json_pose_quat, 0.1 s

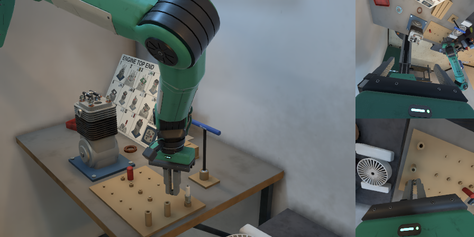R 327 -455 62, 0 -1 -100, -25 97 -1, 11. L 603 -61 559, -55 -7 -83, -1 -100 9, 110. Base. Camera -347 -987 610, 74 56 -38, 60 -80 -1
{"right": {"position": [0.327, -0.455, 0.062], "rotation": [0.001, 0.126, -0.992, 0.003], "gripper": 0.011}, "left": {"position": [0.603, -0.061, 0.559], "rotation": [0.041, 0.957, -0.018, -0.288], "gripper": 0.110}, "base": [0.000, 0.000, 0.000]}

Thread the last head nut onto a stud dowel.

{"right": {"position": [0.336, -0.422, 0.099], "rotation": [0.001, 0.104, -0.995, 0.003], "gripper": 0.008}, "left": {"position": [0.603, -0.061, 0.558]}}
